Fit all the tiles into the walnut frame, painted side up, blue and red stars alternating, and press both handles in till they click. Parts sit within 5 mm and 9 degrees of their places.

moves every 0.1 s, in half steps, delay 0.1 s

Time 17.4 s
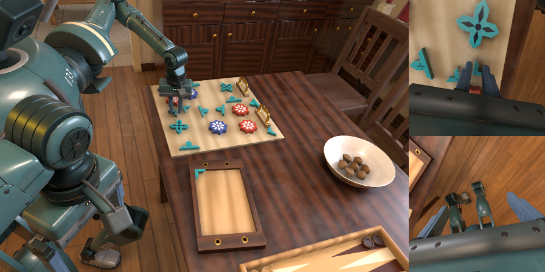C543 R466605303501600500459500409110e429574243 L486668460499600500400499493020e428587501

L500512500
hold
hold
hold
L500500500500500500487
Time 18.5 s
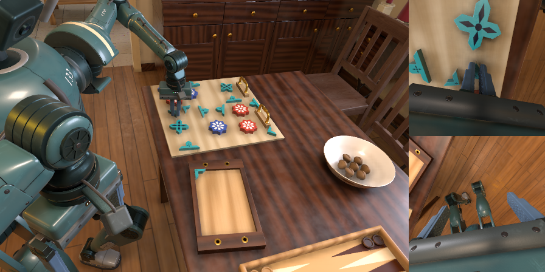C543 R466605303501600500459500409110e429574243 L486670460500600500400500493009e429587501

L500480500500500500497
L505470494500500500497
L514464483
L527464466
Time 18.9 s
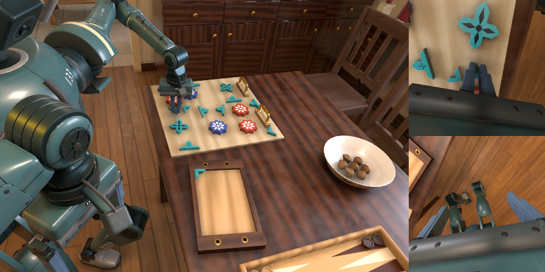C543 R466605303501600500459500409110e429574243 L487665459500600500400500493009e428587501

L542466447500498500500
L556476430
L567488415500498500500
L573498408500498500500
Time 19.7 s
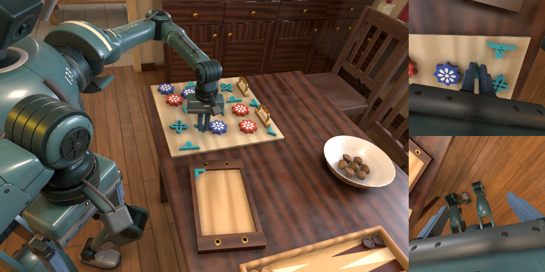C543 R466605303501600500459500409110e429574243 L513659426499600500400499491009e469598491

L575500406498498499500e591512421
L573500408500498497500e580510418
L574500410
L565506419500498500500
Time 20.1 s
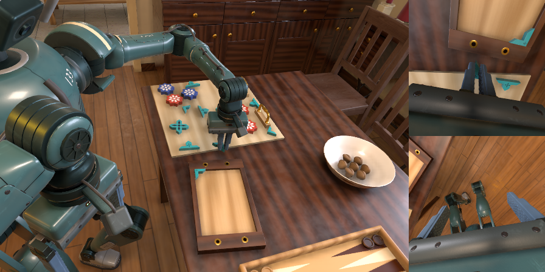C543 R466605303500600500459500409110e429574243 L529659406499600500401499489009e489602473

L554516433
L540522453
L526522470500500497500
L515518484
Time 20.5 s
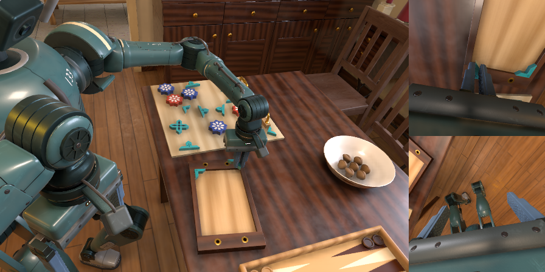C543 R466605303501600500459500409110e429574243 L540662393499600500401499488009e500605457

L507514495
L501508498
hold
hold
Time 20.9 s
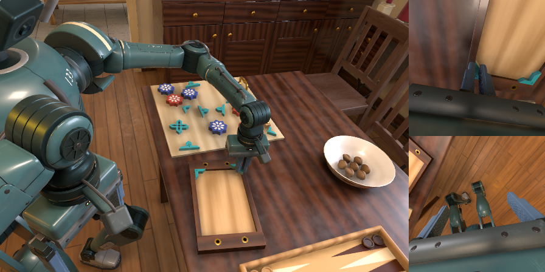C543 R466605303501600500459500409110e429574243 L541665391500600500401500488009e501606455

hold
L500504500
L500508497
L500514497
L500516500
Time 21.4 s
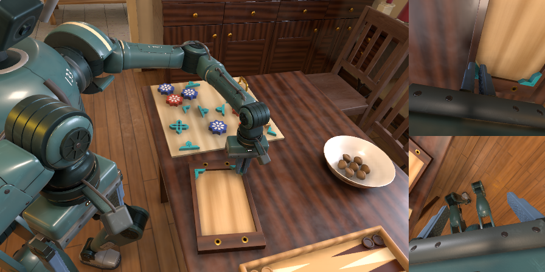C543 R466605303500600500459500409110e429574243 L541666391500600500401500488009e500607455

L500514503
L500508503
hold
hold
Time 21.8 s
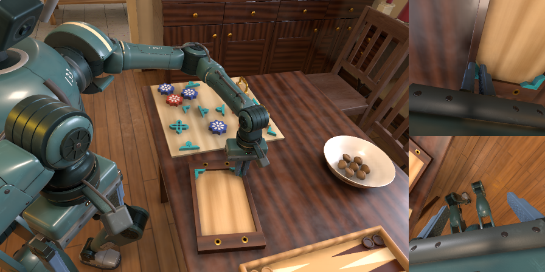C543 R466605303501600500459500409110e429574243 L541669391500600500401500488009e500608454

hold
L500500500500500500511
hold
hold
hold
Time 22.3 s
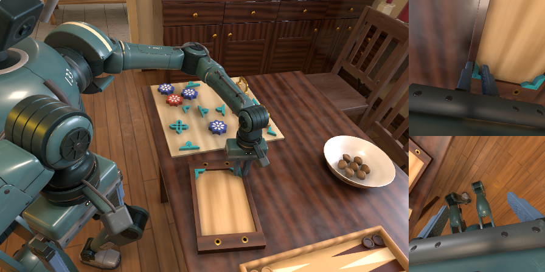C543 R466605303501600500459500409110e429574243 L541669391500600500401500488020e500608454

L500494500
L500482500
L502470507500494500500
L505464522500488500500
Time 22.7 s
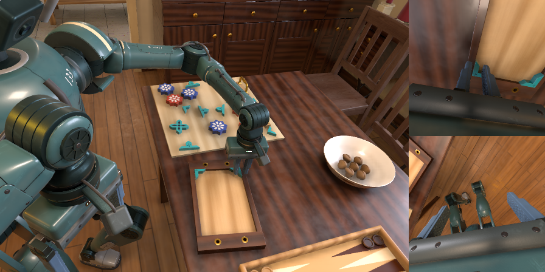C543 R466605303500600500459500409110e429574243 L541666391500600500401500488020e500607455

L511468544499476502500
L515474571500462500500
L521484596500448500500e471482556
L526492612500438500500
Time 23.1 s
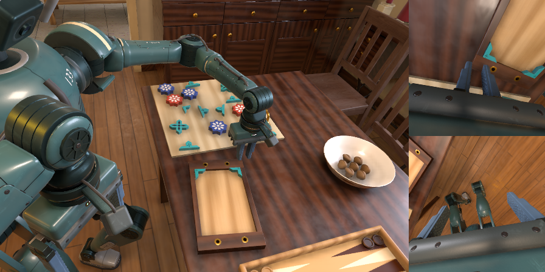C543 R466605303500600500459500409110e429574243 L544660403500600500406500466020e498605461

L528498622500434500500
L528502625500434500500
L527500624500432500500
L527500626502432501500
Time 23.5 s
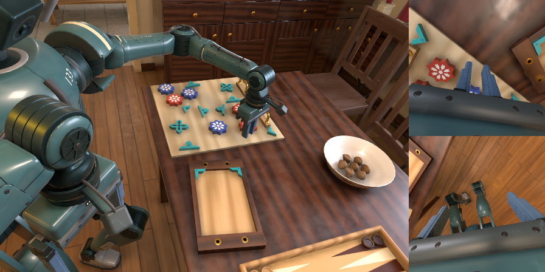C543 R466605303501600500459500409110e429574243 L550659429500600500433499425020e490603473

L528500625502432501500
L527502624500434500500e482492519
L528492625501434498500e487490513
L528476625501432498500e499484504
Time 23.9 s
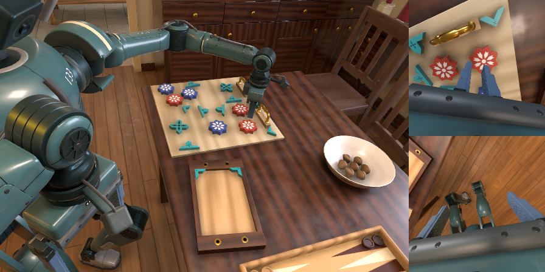C543 R466604303501600500459500409110e429574243 L556659456499600500478499402020e485602479

L526474615500436500500
L523486600500446500500
L519508576503460500500
L513532548503472500500
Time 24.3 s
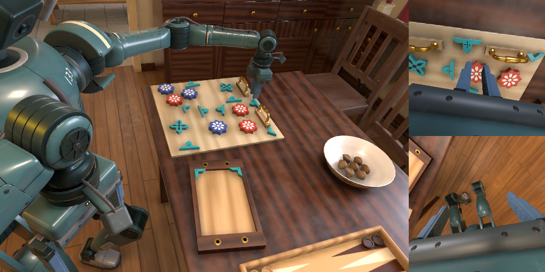C543 R466605303501600500459500409110e429574243 L561656480499600499523499403020e486600478

L508542525501486498500
L504536511
L502522501
L501510498500500500500
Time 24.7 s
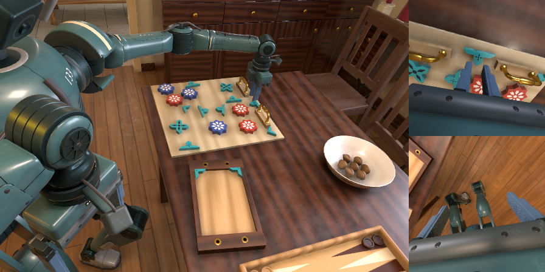C543 R466605303501600500459500409110e429574243 L562663485499600500532500405020e488602475

hold
L500500500
hold
L500500500500498500510
L500504500
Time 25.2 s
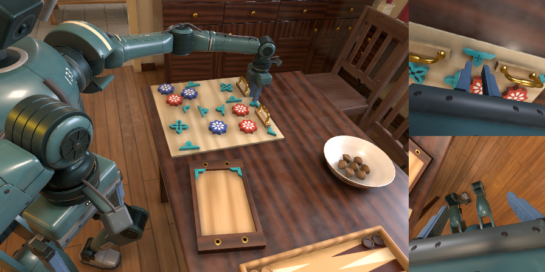C543 R466605303501600500459500409110e429574243 L562664485499600500532500405020e488603474

L501512498
L501524498
L500530500
L500530500
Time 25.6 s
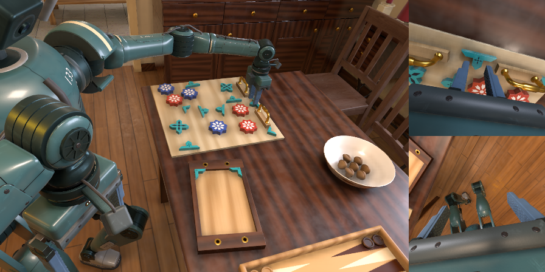C543 R466605303501600500459500409110e429574243 L563667485499600500533500406030e489604474

L500522500
L500512500
hold
hold
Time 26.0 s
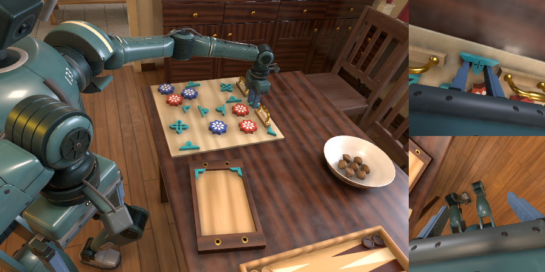C543 R466605303501600500459500409110e429574243 L562671485499600499533500406030e489606473

hold
L500498500501500498484
hold
hold
hold
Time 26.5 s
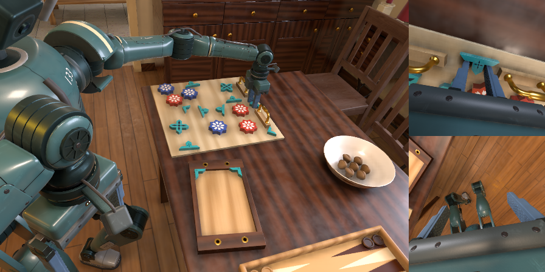C543 R466605303501600500459500409110e429574243 L562671485500600500533500406030e489606474

hold
hold
hold
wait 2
L500500500499500502492
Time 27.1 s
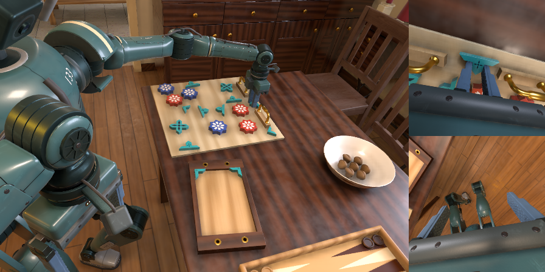C543 R466605303501600500459500409110e429574243 L562671485500600500533500406020e489606474

L500490500
L500468500
L499450502501500498504
L500446500
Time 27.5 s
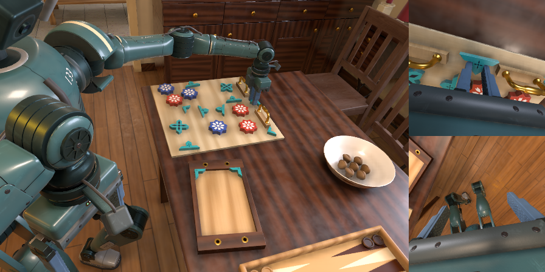C543 R466605303500600500459500409110e429574243 L562667485500600500533500406019e489605474

L499448492
L495448478
L489460453500502503500e486480514
L483482428500504503500
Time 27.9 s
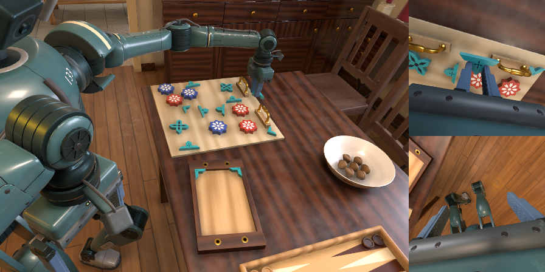C543 R466605303500600500459500409110e429574243 L562655482500600500533500405020e487601477

L479496404500506500500
L474502388500506500500
L472512375499508502500
L472532371497508500500
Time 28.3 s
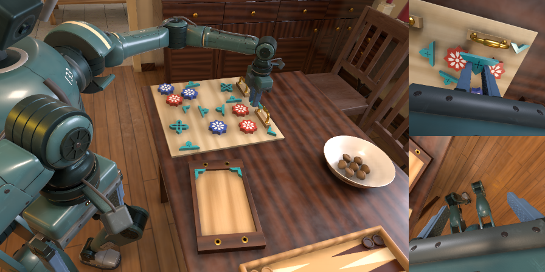C543 R466605303500600500459500409110e429574243 L557655460500600501528501404020e484600479

L471538372497508500500e518514481
L471522372499508502500e524508473
L471506372500508500500e530506465
L471502372500506500500e534508458
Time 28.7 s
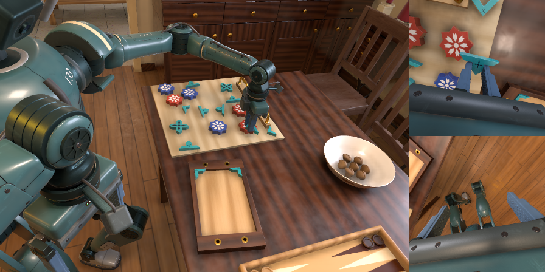C543 R466605303500600500459500409110e429574243 L550660432499600501523501403020e488602476

L471500372499506502500e538506449
L473500374499508502500
L472500375498508499500
L472502378498508499500
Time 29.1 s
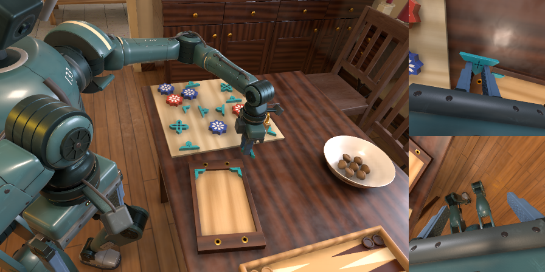C543 R466605303500600500459500409110e429574243 L544660405499600501517501402020e496604465

L475506390500506500500
L480514410500504500500
L485520435500504500500
L491522457
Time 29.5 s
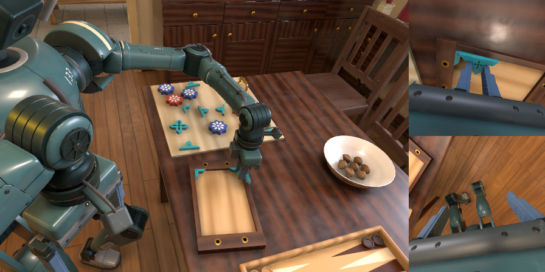C543 R466605303500600500459500409110e429574243 L539662383500600501513501401020e502607450

L496518476
L497512490e502498494
L500506497
hold
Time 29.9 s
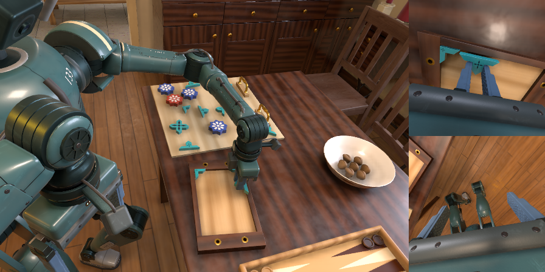C543 R466605303501600500459500409110e429574243 L538666378500600501513501401020e503609445

L500500500499502502500
hold
L500500500500500500500
L500502500
L499506502
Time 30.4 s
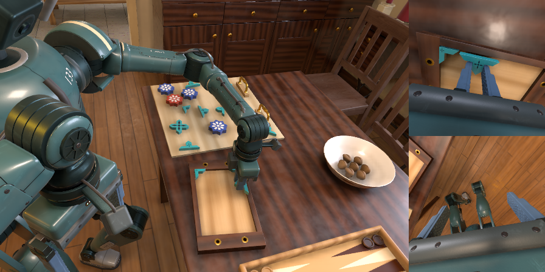C543 R466605303501600500459500409110e429574243 L538666378499600500512500401020e504608445

L499510502
L499516502
L500516500
L501512498
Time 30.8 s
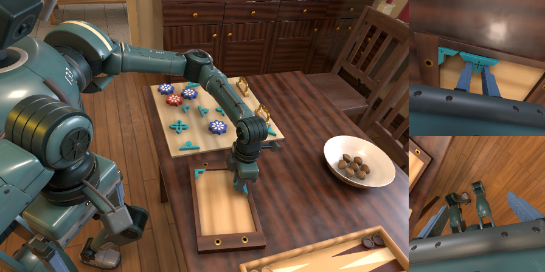C543 R466605303501600500459500409110e429574243 L538668379499600500512500401020e503609445

L501506498
hold
hold
L499502502500500500514
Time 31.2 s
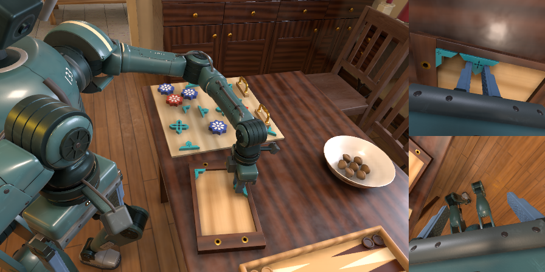C543 R466605303501600500459500409110e429574243 L538670378500600500512500401020e503610445

L499502502500500500511
hold
hold
L501492498
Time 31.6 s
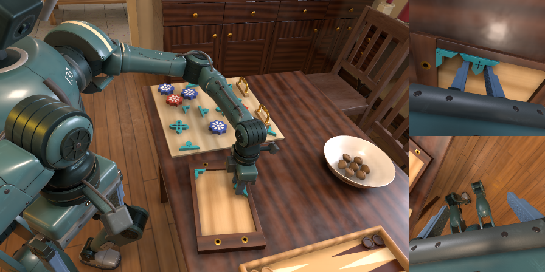C543 R466605303500600500459500409110e429574243 L538670379500600500512500401031e503610445

L501480498
L501470508500496500500
L500466526500490500500
L501466550500480500500
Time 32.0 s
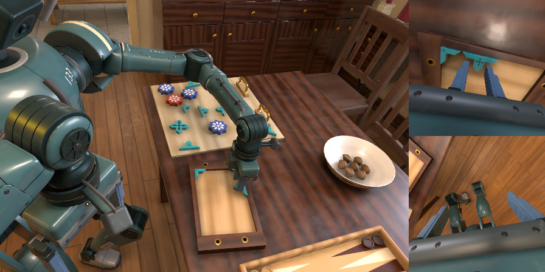C543 R466605303500600500459500409110e429574243 L538665380500600500514500401031e503609446

L504466575500468500500
L504476601500456500500
L504490621500448500500e457488586
L503498631500444500500e447488589
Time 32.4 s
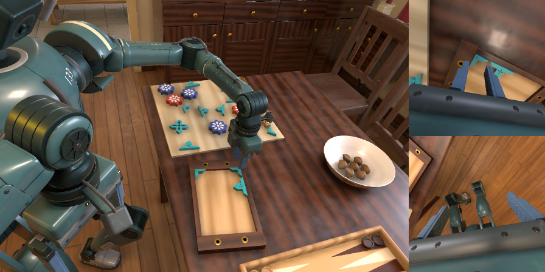C543 R466605303501600500459500409110e429574243 L539659398500600500540500408031e499606458

L505500632500444500500e442488582
L505500635502444501500e443486572
L505500635502444501500
L505500632500442500500
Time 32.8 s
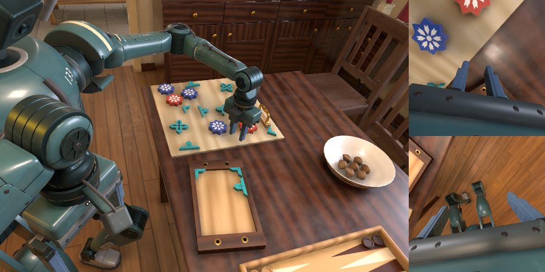C543 R466605303500600500459500409110e429574243 L540659427500600500574500433031e487603476

L505500632500442500500
L505500632500444500500
L505500635500444500500
L504500633500444500500
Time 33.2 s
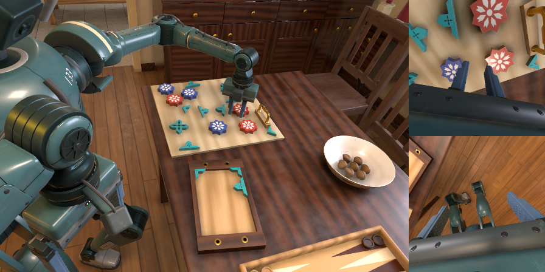C543 R466605303501600500459500409110e429574243 L541659455500600500595500470031e475601487

L505500635502442501500
L505506622502448501500
L504514608500454500500
L502518581501466498500
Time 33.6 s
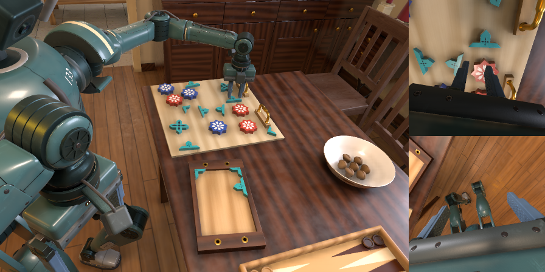C543 R466605303501600500459500409110e429574243 L542660483499600499599501510031e468600491

L502520555501476498500
L502516530503488500500
L501508511
L502502501500500500500
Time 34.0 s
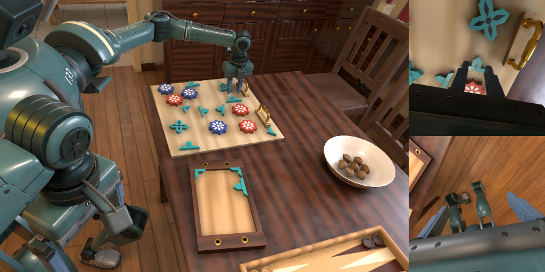C543 R466605303501600500459500409110e429574243 L543664493499600500597501526031e468600491

hold
hold
L500516497
L498532499e504502498
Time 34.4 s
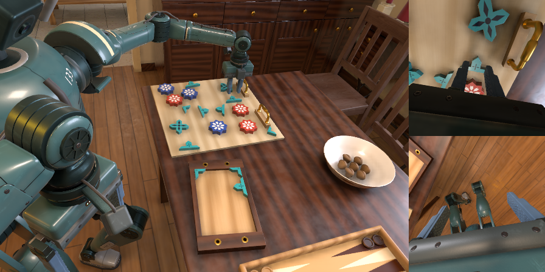C543 R466605303501600500459500409110e429574243 L543664493499600500597501526031e468601491

L500538500e505502497
L503530500
L500516500
hold
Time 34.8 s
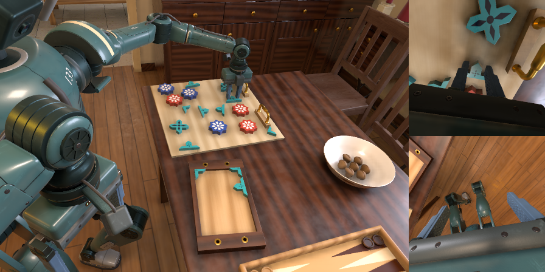C543 R466605303500600500459500409110e429574243 L543671493499600500597501525031e469601491

L500500500
hold
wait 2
L500500500500500500484
hold
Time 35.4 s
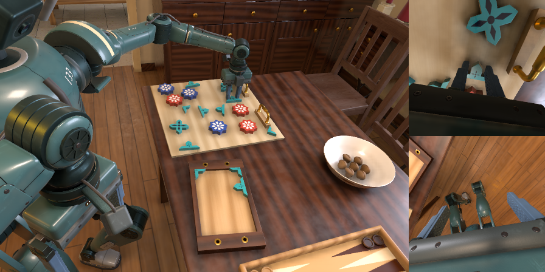C543 R466605303501600500459500409110e429574243 L543671493499600500597501525030e469602491

hold
hold
L500492500
L500480500500500500492
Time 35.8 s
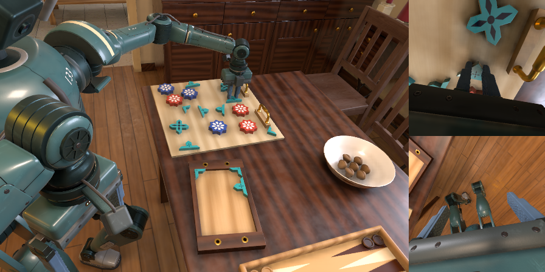C543 R466605303501600500459500409110e429574243 L543671493499600500597501525020e469602491

L498468493500502500500
L493464479500508500500
L489464456500518500500
L482466429500530500504
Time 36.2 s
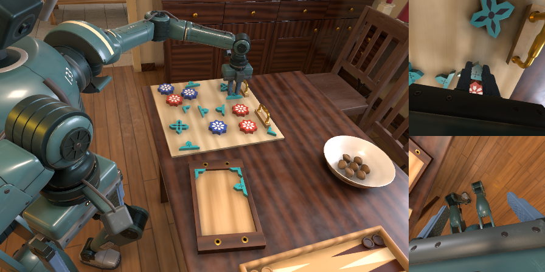C543 R466605303500600500459500409110e429574243 L542664490500600500598500521019e468600492

L476476404500540500500
L473488386500546500500
L471498380499550502500
L469502375499552502500
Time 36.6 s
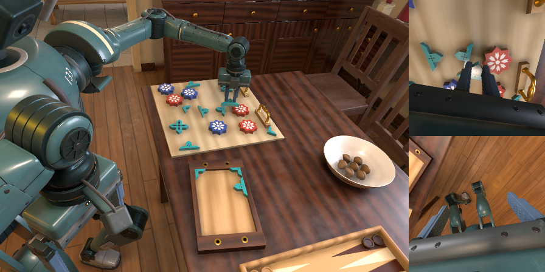C543 R466605303500600500459500409110e429574243 L537660469500600501600500491020e465599493

L470502374499552502500
L470500374499552502500e537504479
L469500375499552502500
L469500375500552500500
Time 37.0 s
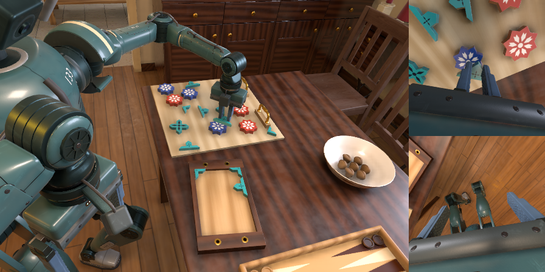C543 R466605303500600500459500409110e429574243 L530660442500600500588501453020e471600490

L469502375500552500500
L470502377499552502500
L470500377499552502500
L470500377500550500500
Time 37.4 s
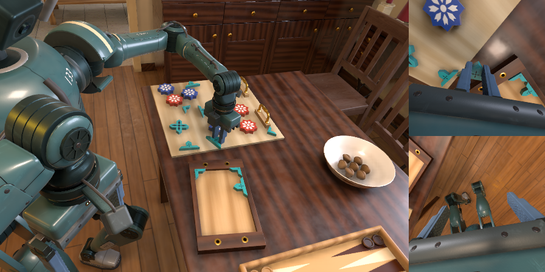C543 R466605303500600500459500409110e429574243 L523660415499600500564501423020e482604481

L472500378500550500500e562510422
L471500380500550500500e560508412
L473504392497546500500e548510418
L477516410499538502500e536514426
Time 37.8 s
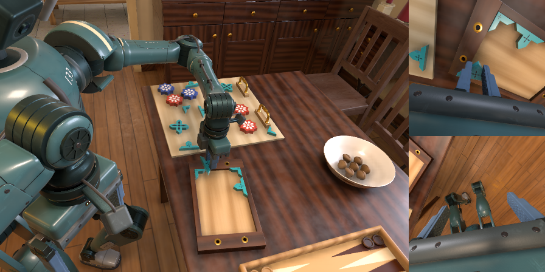C543 R466605303500600500459500409110e429574243 L517660389500600501531501405020e496607464

L484520436500526500500
L490520458498516499500
L495516478498510499500
L497512490
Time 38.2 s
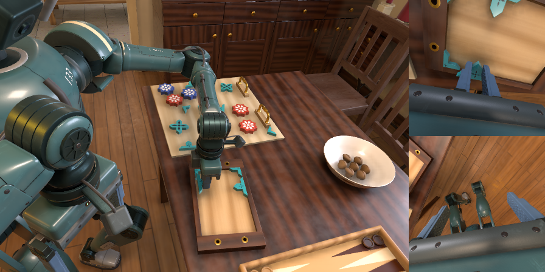C543 R466605303501600500459500409110e429574243 L513664376500600500513500401020e501609451

L501508496
hold
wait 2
L499502502
L499506502
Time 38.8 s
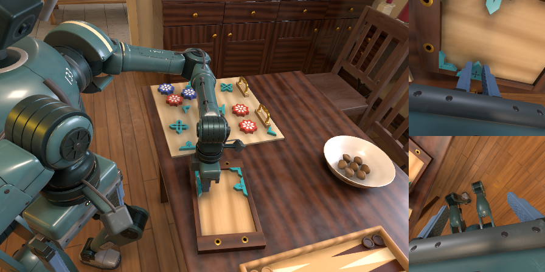C543 R466605303501600500459500409110e429574243 L513666376500600500512500401020e502610450

L500514500
L500518500
L500516500
L500510500
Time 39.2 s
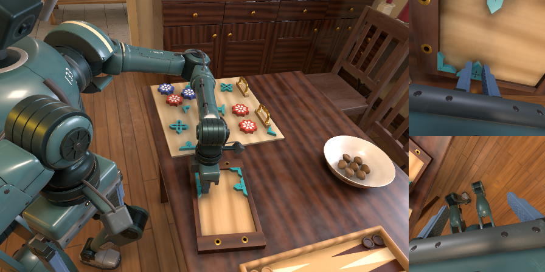C543 R466605303500600500459500409110e429574243 L513668376500600500512500401020e501612450

hold
hold
L500500500500500500514
L500500500500500500511
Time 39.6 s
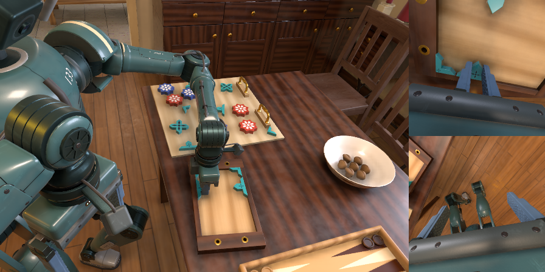C543 R466605303501600500459500409110e429574243 L513670376500600500512500401020e501612450

hold
hold
L500498500
L500488500
L499474504
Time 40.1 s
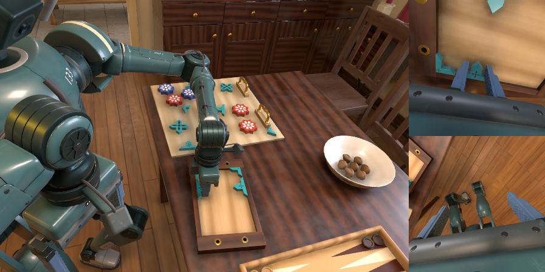C543 R466605303501600500459500409110e429574243 L513670376500600500512500401031e501612450

L498466516500494500500
L497466533500488500500
L493468561500478500500
L491472585500466500500
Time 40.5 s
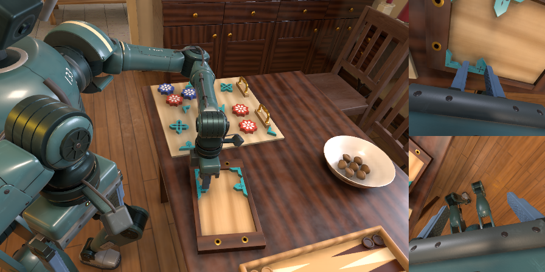C543 R466605303501600500459500409110e429574243 L513663379500600500516500401031e500609453

L488482608499456502500e444478599
L486494624500452503500e427476608
L486500630502450501500
L486500630500450500500
